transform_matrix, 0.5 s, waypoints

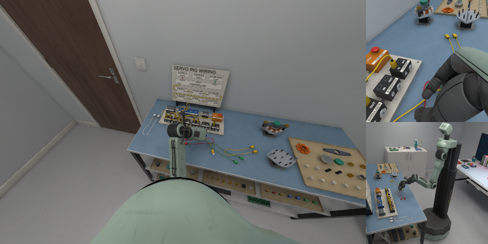R 566 -172 112, 57 -11 -81, -32 -94 -9, 7, tips 20 38 149, 21 75 150, 8 53 89, -14 48 80. Base. Head -8 50. Camera 107 -10 777, 64 -9 -76, -13 -99 0
matrix: 0.757 -0.316 0.572 0.566 -0.310 -0.944 -0.112 -0.172 0.575 -0.093 -0.813 0.112; gripper: 0.007; thumb: 0.020 0.038 0.149; index: 0.021 0.075 0.150; middle: 0.008 0.053 0.089; ring: -0.014 0.048 0.080
base: 0.000 0.000 0.000
head: -0.133 0.869

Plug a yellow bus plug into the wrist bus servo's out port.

matrix: 0.920 -0.095 0.381 0.421 -0.105 -0.994 0.006 -0.261 0.379 -0.046 -0.924 0.072; gripper: 0.008; thumb: 0.020 0.037 0.149; index: 0.021 0.076 0.150; middle: 0.008 0.053 0.088; ring: -0.014 0.049 0.080
head: -0.131 0.869
